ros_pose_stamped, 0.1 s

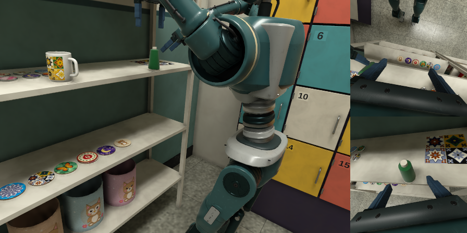R 485 -106 1210, 70 19 -69, 26 -97 0, 91. L 402 109 1311, 0 0 -100, 0 100 0, 110. Camera -219 771 1302, 54 -76 -36, -79 -60 7
right_pose: {position: {x: 0.4848, y: -0.1061, z: 1.2100}, orientation: {x: -0.911, y: -0.119, z: -0.390, w: 0.051}}
right_gripper: {position: 0.0914}
left_pose: {position: {x: 0.4020, y: 0.1086, z: 1.3110}, orientation: {x: -0.001, y: 1.000, z: -0.001, w: 0.000}}
left_gripper: {position: 0.1100}

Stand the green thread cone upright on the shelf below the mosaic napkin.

right_pose: {position: {x: 0.5091, y: -0.0971, z: 1.1881}, orientation: {x: -0.912, y: -0.119, z: -0.389, w: 0.051}}
right_gripper: {position: 0.0880}
left_pose: {position: {x: 0.4024, y: 0.1088, z: 1.3108}, orientation: {x: -0.001, y: 1.000, z: -0.001, w: 0.000}}
